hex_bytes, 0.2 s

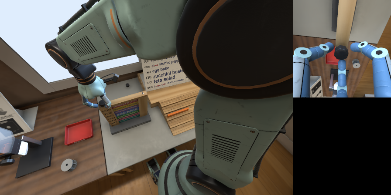R -198 417 265, 0 100 0, -5 0 -100, 39, tips 0 -28 147, 23 14 146, -24 13 147. Base. Camera 692, 0 82 57, 100 0 0

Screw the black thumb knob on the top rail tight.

8008008007FB80429AB8A800800800800800800800800800800800800
